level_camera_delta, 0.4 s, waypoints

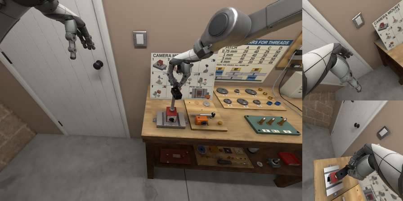R 107 247 410, 0 100 0, -68 0 73, 16, tips 16 35 133, 26 66 135, 6 68 135, -12 47 60. L -262 131 461, 0 100 0, -5 0 -100, 104, tips 9 10 133, 25 -112 135, 7 -113 135, -11 -113 131. Base. Camera 485, 0 64 77, 100 0 0

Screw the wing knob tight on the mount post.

R500501500500440500528t497485501i500516500m500515500r501498507 L500500500 B500500500
